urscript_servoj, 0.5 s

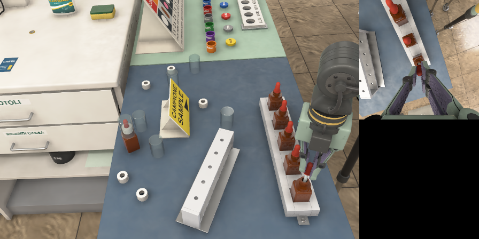R joints -111 108 60 123 58 103 92, 469 229 139, 0 0 -100, -92 40 0, 10. Torso joints 619. Base. Camera 697 639 715, 5 -70 -71, -100 1 -8
servoj([-1.9292, 1.8766, 1.0461, 2.1540, 1.0145, 1.8062, 1.6076])
rq_move(235)
set_torso([0.619])
set_base([0.000, 0.000, 0.0000])

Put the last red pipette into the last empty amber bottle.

servoj([-1.9316, 1.8495, 1.0818, 2.1845, 1.0525, 1.7832, 1.6031])
rq_move(240)
